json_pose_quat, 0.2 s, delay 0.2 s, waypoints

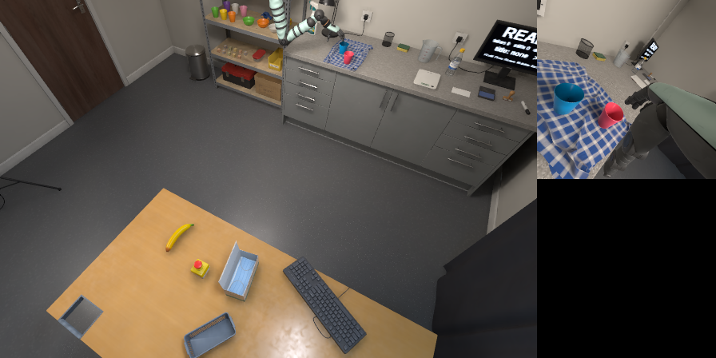R 446 204 252, 19 8 -98, 90 39 20, 96, tips 15 -12 123, 26 104 125, 5 106 125, -16 106 122, -40 102 103. Base. Camera 1205 -1994 1442, -32 50 -80, 85 53 0
{"arm": {"position": [0.446, 0.204, 0.252], "rotation": [0.058, 0.548, 0.830, 0.084], "gripper": 0.096, "thumb": [0.015, -0.012, 0.123], "index": [0.026, 0.104, 0.125], "middle": [0.005, 0.106, 0.125], "ring": [-0.016, 0.106, 0.122], "little": [-0.040, 0.102, 0.103]}, "base": [0.000, 0.000, 0.000]}

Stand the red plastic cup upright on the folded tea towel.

{"done": true}
